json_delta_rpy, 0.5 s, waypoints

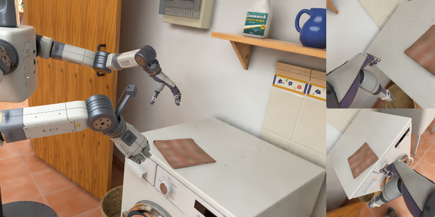R 538 -372 966, 6 86 -50, 79 -35 -50, 90, tips 15 -7 125, 21 96 127, 4 100 125, -12 101 122, -28 101 104. L 689 -20 983, 0 0 -100, -100 -9 0, 96, tips 15 12 123, 21 -106 124, 4 -106 125, -13 -107 122, -28 -104 102. Base. Camera 468 -1161 1361, 17 93 -33, 98 -15 11

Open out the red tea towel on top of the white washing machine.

{"right": {"position": {"x": 58.0, "y": 166.2, "z": -28.2}, "rotation": {"roll": -5.0, "pitch": -4.9, "yaw": 24.3}, "thumb": {"thumb_x": 0.1, "thumb_y": -0.1, "thumb_z": 0.2}, "index": {"index_x": 0.1, "index_y": 4.2, "index_z": -1.0}, "middle": {"middle_x": 0.0, "middle_y": 0.2, "middle_z": 0.0}, "ring": {"ring_x": -0.1, "ring_y": 0.2, "ring_z": 0.1}, "little": {"little_x": 0.0, "little_y": 0.1, "little_z": 0.2}}, "left": {"position": {"x": 0.1, "y": 0.2, "z": -0.3}}}
